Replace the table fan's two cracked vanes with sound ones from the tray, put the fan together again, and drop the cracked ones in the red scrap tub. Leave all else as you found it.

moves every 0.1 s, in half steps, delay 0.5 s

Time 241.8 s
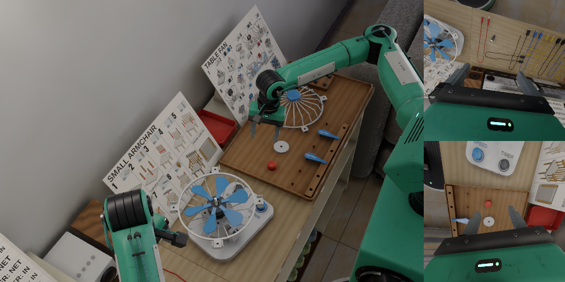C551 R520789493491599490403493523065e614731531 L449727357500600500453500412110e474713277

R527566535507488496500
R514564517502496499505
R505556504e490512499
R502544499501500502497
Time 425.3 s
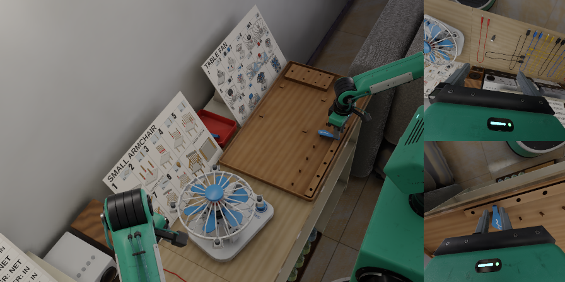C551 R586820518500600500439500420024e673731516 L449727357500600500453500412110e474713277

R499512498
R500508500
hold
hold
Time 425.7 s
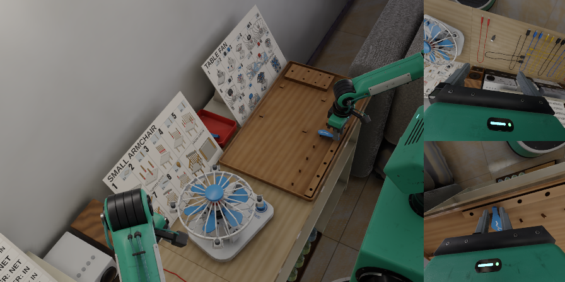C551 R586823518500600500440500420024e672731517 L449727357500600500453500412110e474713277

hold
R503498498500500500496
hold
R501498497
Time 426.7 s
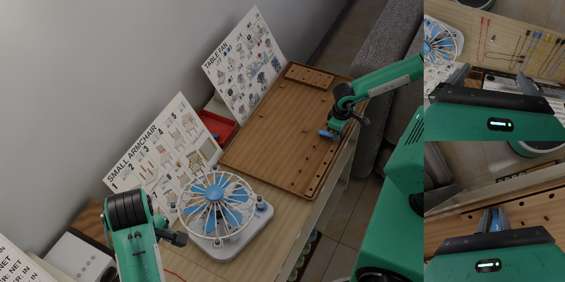C551 R586826518500600500440500420020e671731518 L449727357500600500453500412110e474713277

hold
hold
hold
hold
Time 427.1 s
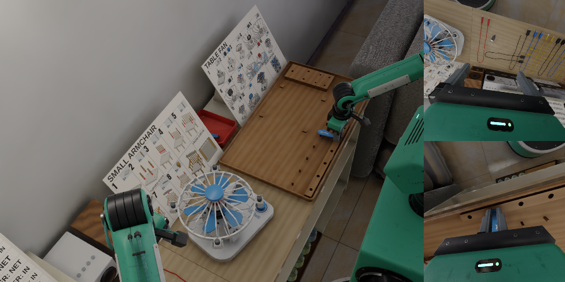C551 R586826517500600500440500420011e671731518 L449727357500600500453500412110e474713277

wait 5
R502492499
R502486499
R500476500
R500466500
R497458499
R490456499
R470464503503498505500
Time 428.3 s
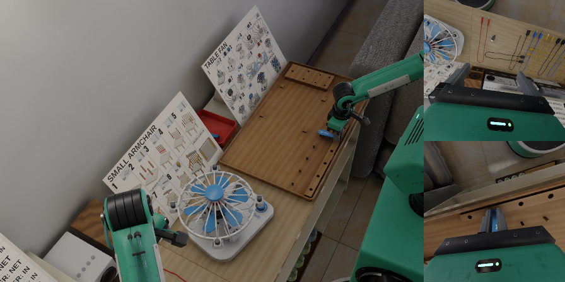C551 R586825517500600499440500420011e671731518 L449727357500600500453500412110e474713277

R445474508506498510500
R424482511510498513500
R408486513511496515500
R402488514510496517500e431506532
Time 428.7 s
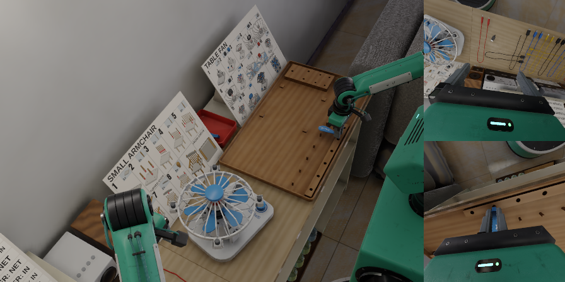C551 R586818518500600500440500420011e673730516 L449727357500600500453500412110e474713277

R399488516510496517500
R399488516513496518500e427504530
R399488516513496518500
R397484517513496518500
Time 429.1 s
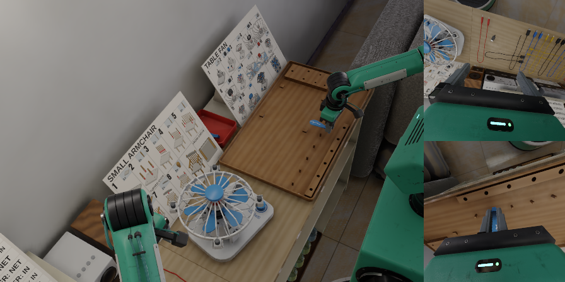C551 R573813520493600504441499419011e664732521 L449727357500600500453500412110e474713277

R398486515510496517500
R400488514510496517500e424504516
R400488514513496518500
R399488516513496518500
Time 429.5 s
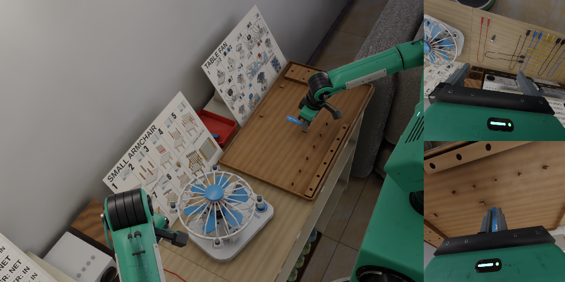C551 R551811523481597512444499417011e650733527 L449728357500600500453500412110e474712277

R401490515512496516500
R408494516509496516500
R418498514507496512500e429504501
R431506516
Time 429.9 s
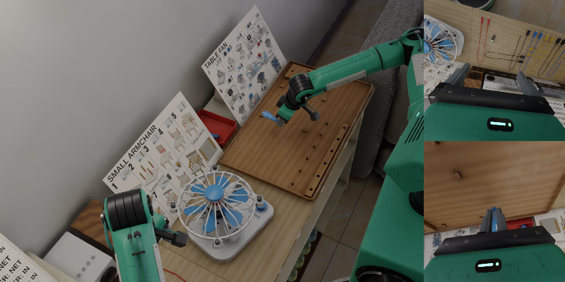C551 R529808527469593518447498415011e634735530 L449727357500600500453500412110e474712277

R439510519
R449512515
R457512513
R465510511
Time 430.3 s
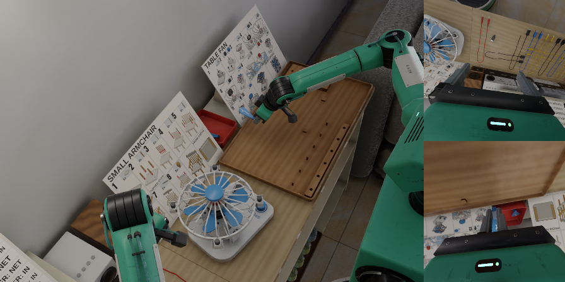C551 R508807530458588523449499414011e619736531 L449727357500600500453500412110e474712277

R473508509
R481504506
R489502504
hold
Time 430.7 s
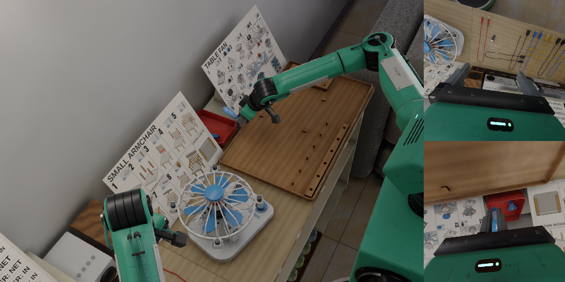C551 R495810534457587524450499413011e608738530 L449727357500600500453500412110e474713277

R500498500
hold
hold
R500502500
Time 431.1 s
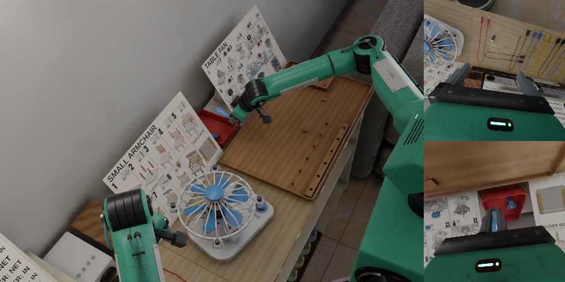C551 R490812536456587524450499414011e603739530 L449727357500600500453500412110e474713277

R496508500
R491514500
R486520503
R482528505
R479532507
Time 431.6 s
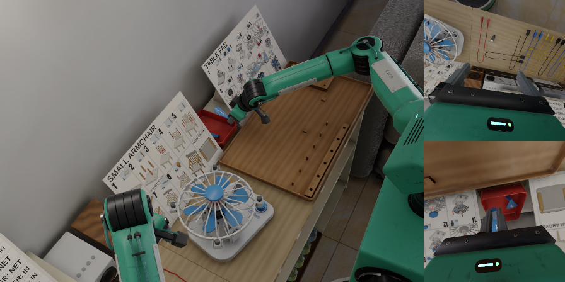C551 R489812536456587524450499414011e603739529 L449727357500600500453500412110e474713277

R480530505
R484524504
R488514502
R494508501
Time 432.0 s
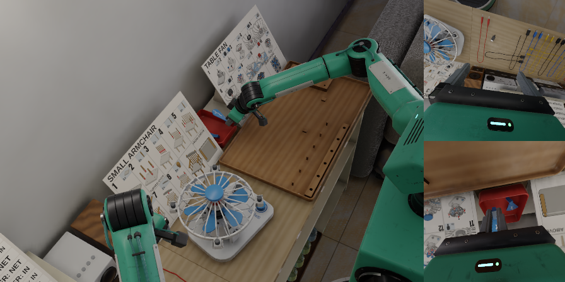C551 R487816537457587524450499414011e601741529 L449727357500600500453500412110e474713277

R498502501
hold
R502498499
hold
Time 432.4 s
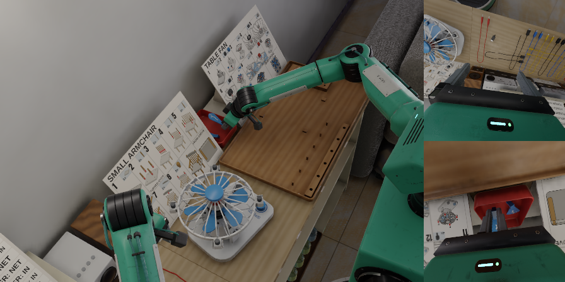C551 R482822538456587524450499413011e595744527 L449727357500600500453500412110e474713277

R502498499500500500519
R502498499
hold
hold
hold
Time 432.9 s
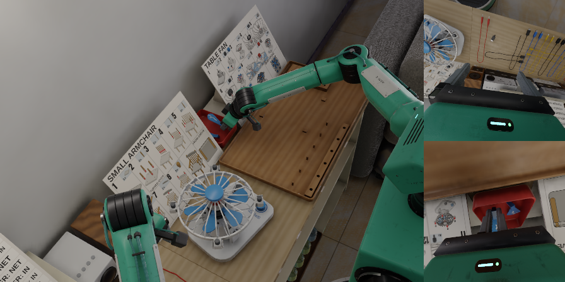C551 R481823539456587524450499414011e594745527 L449727357500600500453500412110e474713277

hold
hold
hold
hold
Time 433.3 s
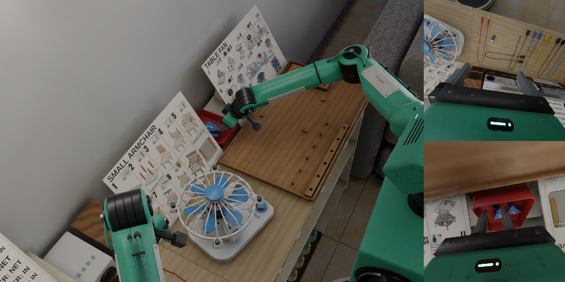C551 R481823539457587524450499414030e594745527 L449727357500600500453500412110e474713277

hold
hold
R505492497
R510484494
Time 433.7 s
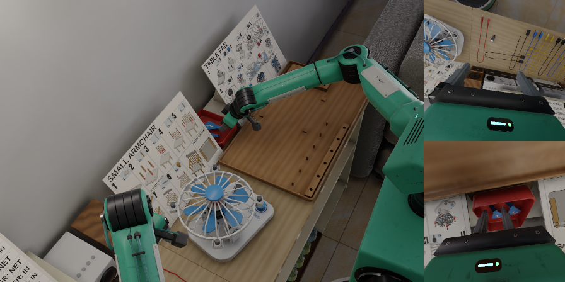C551 R481823539457587524450499414030e594745527 L449727357500600500453500412110e474713277

R518472492
R525460488500500500505
R533448486
R541442483500502500506
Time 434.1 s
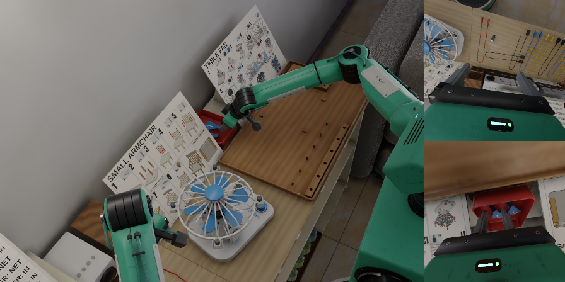C551 R482823538457587524450499414030e594745527 L449727357500600500453500412110e474713277

R557438483497502495500
R573436486493504488513
R585440488488504484500e555464508
R591444490486506480513
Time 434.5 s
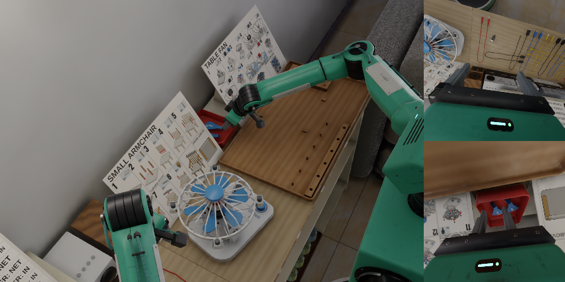C551 R487815536456587524450499414035e600741529 L449727357500600500453500412110e474713277

R594446490486506480500
R596448491486506480513
R597446493485506478500
R595444492485506478513
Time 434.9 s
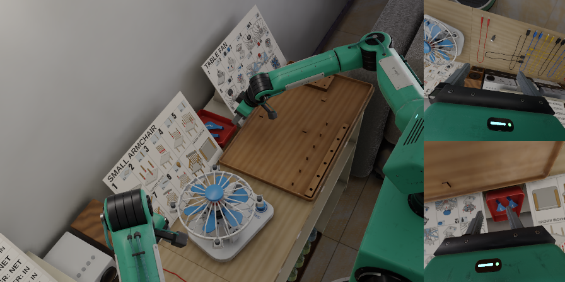C551 R501802533463590522447499415054e612735531 L449727357500600500453500412110e474712277

R595444492486506480500
R595446489486506480509
R585448491487506482500
R574454492488504484506
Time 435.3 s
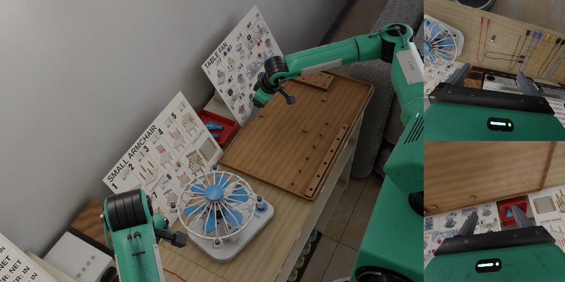C551 R521791532477596514444499418080e626730531 L449727357500600500453500412110e474712277

R561464493490504487500
R547472494493504488500
R535480496495502491500
R521486497497500495500
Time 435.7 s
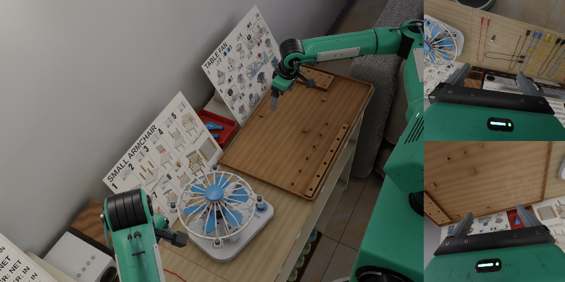C551 R538781530489599507440499420102e636728530 L449727357500600500453500412110e474712277

R512492498498500497500
hold
R502498499
hold
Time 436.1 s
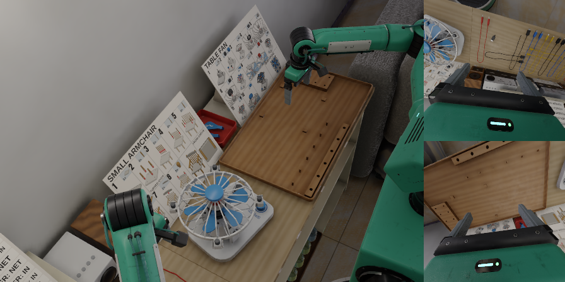C551 R550774529498600501438499422108e644727529 L449727357500600500453500412110e474712277

hold
hold
hold
hold
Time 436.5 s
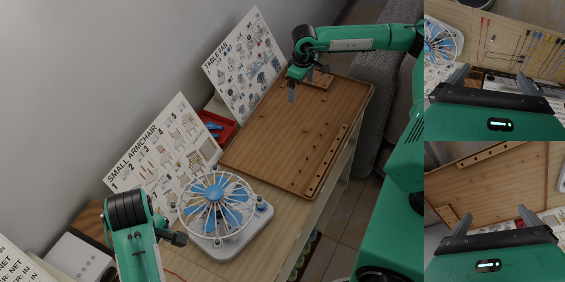C551 R551773529500600500438500422108e644727528 L449727357500600500453500412110e474712277

hold
hold
hold
hold
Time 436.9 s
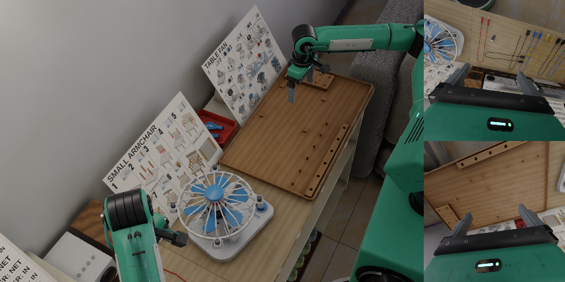C551 R551773529500600500438500422108e644727528 L449727357500600500453500412110e474712277

hold
hold
hold
hold
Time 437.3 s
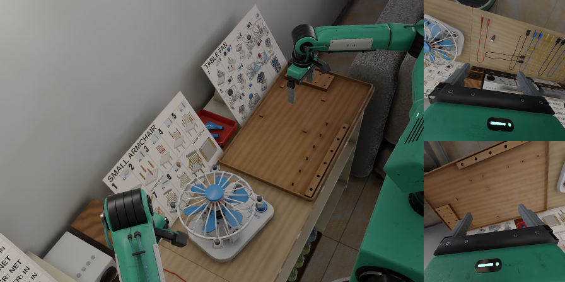C551 R551773529500600500438500422108e644727528 L449727357500600500453500412110e474712277

done
